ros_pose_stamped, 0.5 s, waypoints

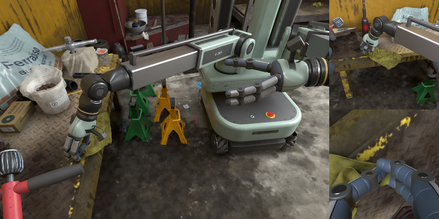R 530 -827 497, 31 -43 -85, 80 -36 48, 0, tips 0 -5 146, 12 -1 146, -12 5 148. L 540 -370 759, -27 -95 -18, -96 28 0, 126, tips 0 75 145, 12 -74 147, -12 -74 147. Camera 916 -546 1024, -73 3 -68, 8 100 -4
right_pose: {position: {x: 0.5295, y: -0.8267, z: 0.4966}, orientation: {x: 0.824, y: 0.494, z: 0.024, w: 0.276}}
right_gripper: {position: 0.0000}
right_thumb: {thumb_x: 0.0000, thumb_y: -0.0053, thumb_z: 0.1459}
right_index: {index_x: 0.0115, index_y: -0.0014, index_z: 0.1459}
right_middle: {middle_x: -0.0115, middle_y: 0.0050, middle_z: 0.1478}
left_pose: {position: {x: 0.5401, y: -0.3701, z: 0.7595}, orientation: {x: 0.461, y: -0.613, z: 0.386, w: 0.513}}
left_gripper: {position: 0.1261}
left_thumb: {thumb_x: 0.0000, thumb_y: 0.0751, thumb_z: 0.1455}
left_index: {index_x: 0.0115, index_y: -0.0741, index_z: 0.1465}
left_middle: {middle_x: -0.0115, middle_y: -0.0741, middle_z: 0.1465}

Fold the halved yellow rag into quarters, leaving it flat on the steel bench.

right_pose: {position: {x: 0.4857, y: -0.8581, z: 0.5625}, orientation: {x: 0.794, y: 0.528, z: -0.008, w: 0.302}}
right_thumb: {thumb_x: 0.0000, thumb_y: 0.0038, thumb_z: 0.1418}
right_index: {index_x: 0.0115, index_y: -0.0053, index_z: 0.1440}
right_middle: {middle_x: -0.0115, middle_y: -0.0042, middle_z: 0.1436}
left_pose: {position: {x: 0.5399, y: -0.3701, z: 0.7596}, orientation: {x: 0.461, y: -0.613, z: 0.386, w: 0.513}}
